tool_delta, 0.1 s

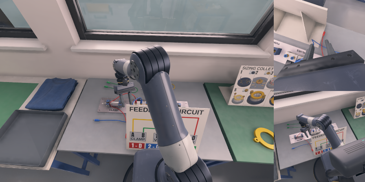R -57 592 382, 14 78 -61, -85 -21 -47, 40. Base. Camera 781, 0 78 63, 100 0 0

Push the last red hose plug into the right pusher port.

R498523548498512516500 B500500500
